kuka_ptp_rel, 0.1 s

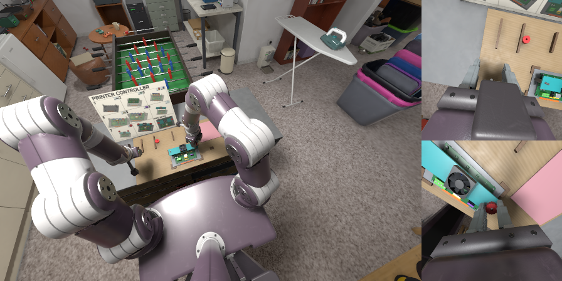R joints -18 29 36 91 1 23 146, 419 -69 87, 0 1 -100, 78 -62 0, 26. L joints 10 22 28 123 0 -23 -9, 437 254 133, 48 8 -87, 3 -100 -8, 51. Torso joints 829. Base. Camera 7 -21 808, 48 -17 -86, -33 -94 0

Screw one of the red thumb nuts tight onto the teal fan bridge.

R: PTP_REL {A1 -0.15, A2 0.21, A3 -0.17, A4 -0.17, A5 -0.66, A6 0.38, A7 6.73}
R: GRIP(0.0)
